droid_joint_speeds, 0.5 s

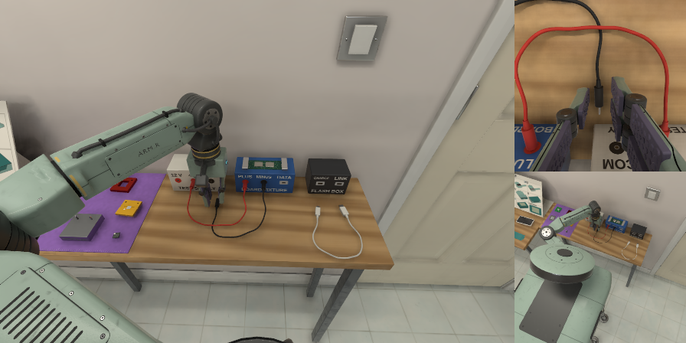R joints -71 102 84 110 -103 -91 -38, 673 115 44, 0 0 -100, 3 100 0, 24. Torso joints 577. Base. Head 0 41. Camera 240 0 515, 75 0 -66, 0 -100 0

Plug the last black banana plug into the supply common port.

[0.01, -0.06, 0.07, 0.01, 0.08, 0.04, -0.04, 0.80, 0.000, 0.000, 0.000, 0.000, 0.00, 0.00]
